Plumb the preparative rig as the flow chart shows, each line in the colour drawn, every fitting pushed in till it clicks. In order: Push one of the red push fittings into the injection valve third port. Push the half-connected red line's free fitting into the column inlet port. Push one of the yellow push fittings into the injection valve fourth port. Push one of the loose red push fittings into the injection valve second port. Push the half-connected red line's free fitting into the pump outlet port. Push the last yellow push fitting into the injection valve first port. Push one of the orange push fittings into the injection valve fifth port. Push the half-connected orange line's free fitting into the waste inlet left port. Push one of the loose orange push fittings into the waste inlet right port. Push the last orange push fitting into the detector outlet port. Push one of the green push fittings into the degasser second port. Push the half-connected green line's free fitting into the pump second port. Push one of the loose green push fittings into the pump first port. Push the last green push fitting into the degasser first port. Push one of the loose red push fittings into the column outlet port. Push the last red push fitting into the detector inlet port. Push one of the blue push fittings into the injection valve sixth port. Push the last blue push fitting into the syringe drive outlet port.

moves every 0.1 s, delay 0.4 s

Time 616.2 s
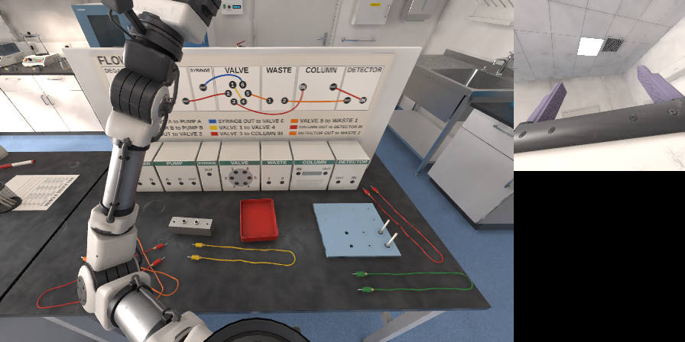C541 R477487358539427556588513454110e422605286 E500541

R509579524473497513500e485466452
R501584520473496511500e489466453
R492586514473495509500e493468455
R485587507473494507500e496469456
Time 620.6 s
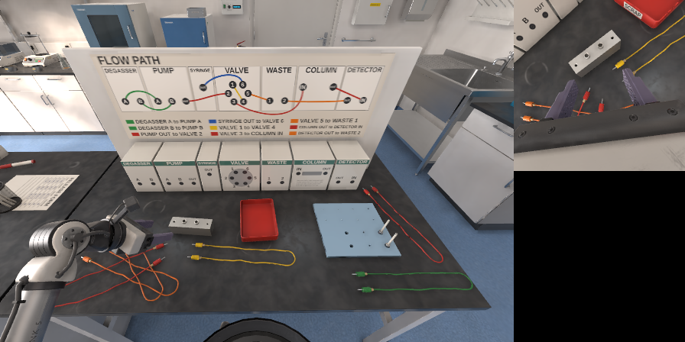C541 R428632333535577553583500445070e423616217 E500541

R487527490496511505500e497497506
R491520493497508504500
hold
R499503499
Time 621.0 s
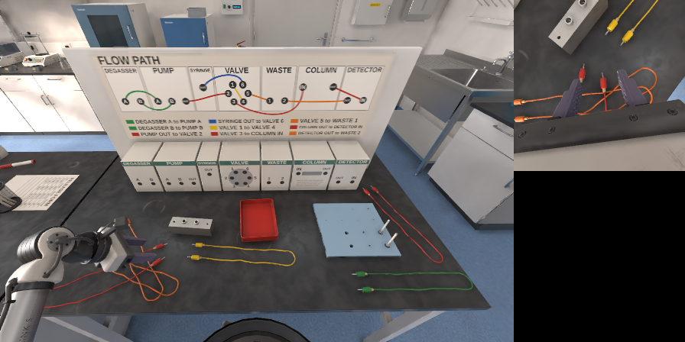C541 R419646326540584538569500427041e421614219 E500541

hold
hold
hold
hold
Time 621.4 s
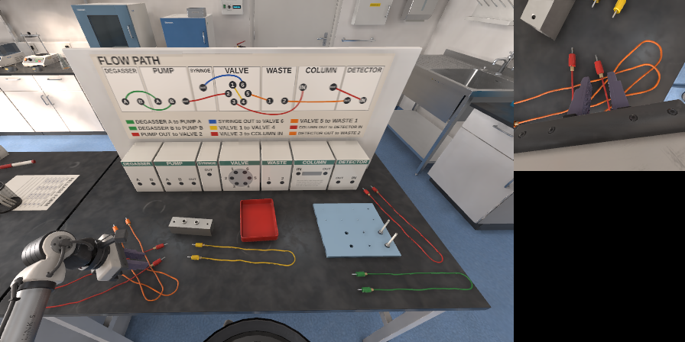C541 R416653323540586531561500421026e421614220 E500541

R504508503500497500500
R507516506500494500500
R509521508500494500500
R508519507500496500500
R507516506
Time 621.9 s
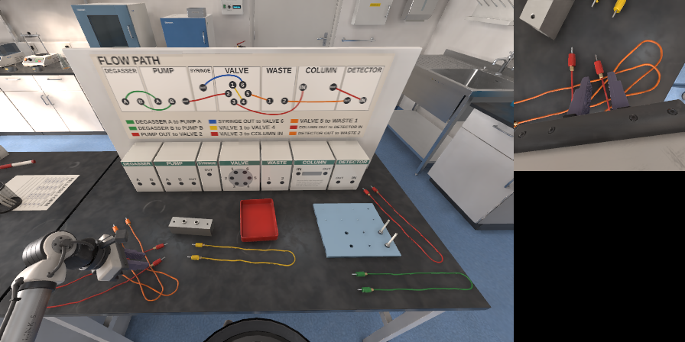C541 R416654324539586532562500422026e421615220 E500541

R505511504
R503506502
hold
hold
